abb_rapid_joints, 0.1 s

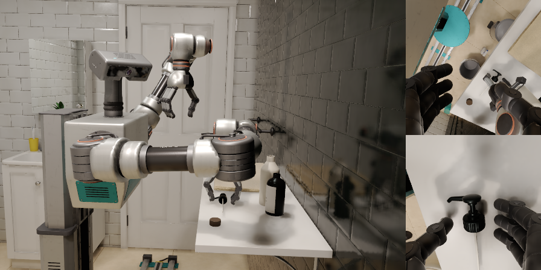R joints 95 16 -87 102 -84 93 -92, 425 -3 1034, 0 0 -100, 100 -4 0, 55, tips 0 -37 145, 23 35 147, 0 36 147, -23 35 147. L joints 153 26 -103 109 -32 90 104, 268 64 1313, 0 0 -100, 88 47 0, 56, tips 0 38 145, 23 -36 146, 0 -36 146, -23 -36 146. Torso joints 693. Base. Camera 381 -1129 1419, -3 99 -15, 100 3 3
T_ROB_R: MoveAbsJ [95.4,16.2,-87.5,101.8,-84.1,92.7,-91.8], vmax, fine, tool0;
T_ROB_R: g_MoveTo 54.7;
T_ROB_R: Set_thumb [0.0,-36.6,145.2];
T_ROB_R: Set_index [23.0,35.4,146.8];
T_ROB_R: Set_middle [0.0,35.8,146.6];
T_ROB_R: Set_ring [-23.0,35.2,146.6];
T_ROB_L: MoveAbsJ [153.1,25.7,-103.2,108.6,-31.8,90.3,103.9], vmax, fine, tool0;
T_ROB_L: g_MoveTo 56.5;
T_ROB_L: Set_thumb [0.0,38.4,144.9];
T_ROB_L: Set_index [23.0,-35.8,146.5];
T_ROB_L: Set_middle [0.0,-35.8,146.5];
T_ROB_L: Set_ring [-23.0,-35.8,146.5];
Set_torso [693.5];
Set_base [0.0,0.0,0.0];

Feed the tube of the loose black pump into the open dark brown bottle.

T_ROB_R: MoveAbsJ [95.7,16.2,-87.2,101.7,-83.7,92.9,-91.8], vmax, fine, tool0;
T_ROB_R: g_MoveTo 56.5;
T_ROB_R: Set_thumb [0.0,-37.8,145.2];
T_ROB_R: Set_index [23.0,36.3,147.1];
T_ROB_R: Set_middle [0.0,36.5,147.0];
T_ROB_R: Set_ring [-23.0,35.6,146.9];
T_ROB_L: g_MoveTo 56.7;
T_ROB_L: Set_thumb [0.0,38.0,144.9];
T_ROB_L: Set_index [23.0,-36.1,146.9];
T_ROB_L: Set_middle [0.0,-36.1,146.9];
T_ROB_L: Set_ring [-23.0,-36.1,146.9];
Set_base [0.0,0.2,0.0];
